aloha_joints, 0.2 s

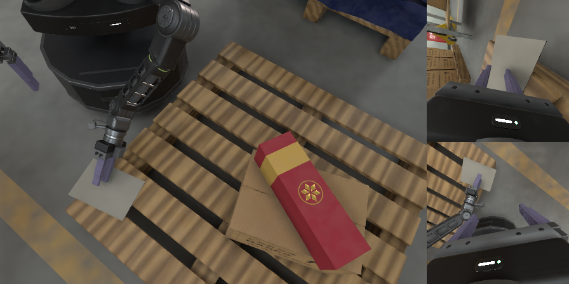R joints -18 19 -7 103 -19 64 20, 489 -162 523, 0 0 -100, 0 -100 0, 110. L joints 19 93 24 87 -13 -36 -147, 616 -67 157, 69 -44 -57, -48 31 -82, 37. Torso joints 79. Camera 962 255 1050, -44 8 -90, 15 99 2
[0.336, 1.617, 0.425, 1.524, -0.222, -0.631, -2.567, 0.34, -0.315, 0.329, -0.131, 1.792, -0.338, 1.115, 0.353, 1.00, 0.079]

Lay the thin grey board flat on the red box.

[0.324, 1.618, 0.425, 1.522, -0.207, -0.623, -2.566, 0.35, -0.315, 0.329, -0.131, 1.791, -0.337, 1.117, 0.353, 1.00, 0.079]
